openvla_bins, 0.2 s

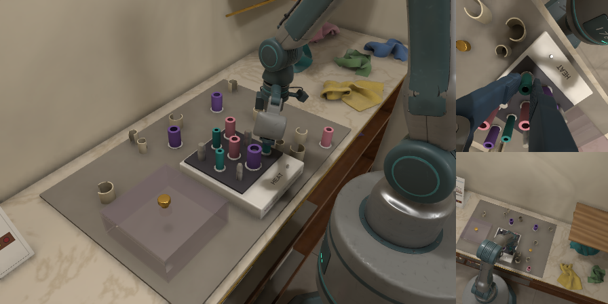R 110 -34 979, -3 78 63, -13 62 -77, 22. Camera 727, 1 -76 -65

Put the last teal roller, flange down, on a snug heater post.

128 131 131 128 128 128 0
